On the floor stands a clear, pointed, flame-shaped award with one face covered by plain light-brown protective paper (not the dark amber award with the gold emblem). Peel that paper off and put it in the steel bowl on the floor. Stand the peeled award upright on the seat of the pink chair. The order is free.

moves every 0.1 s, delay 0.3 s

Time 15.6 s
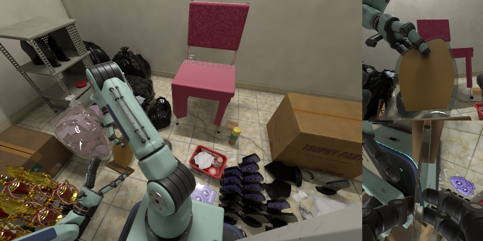C548 R425670361547558433535558574004t500481675i515508677m485507677e439572358 L413684336541483589591501458152t500592677i515409678m485409678e375617230

L512506524e512511518
L509503518e511505516
L506502513
L504501508
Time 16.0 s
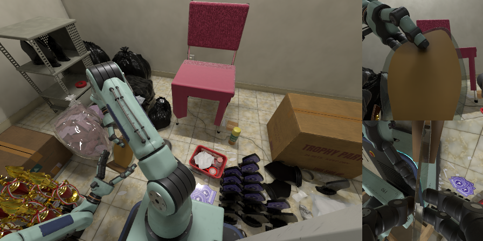C548 R425670361547558433535558574004t500481675i515508677m485507677e439572358 L419686346541480589591502459152t500592677i515409678m485409678e380625238

L503502505
hold
L500500501
hold
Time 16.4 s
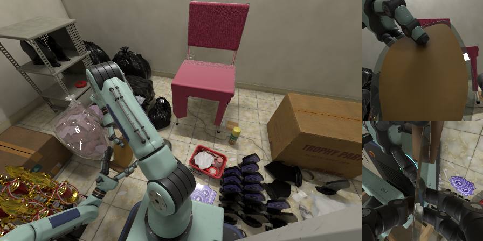C548 R425670361547558433535558574004t500481675i515508677m485507677e438572358 L421687350540480589591502459152t500592677i515409678m485409678e383626241

hold
Lt500499500i500501500m500501500
Lt500496500i500504500m500504500
Lt500495500i500505500m500505500
Lt500495500i500505500m500505500
Lt500496500i500504500m500504500
Lt500496500i500504500m500504500
Lt500497500i500504500m500504500
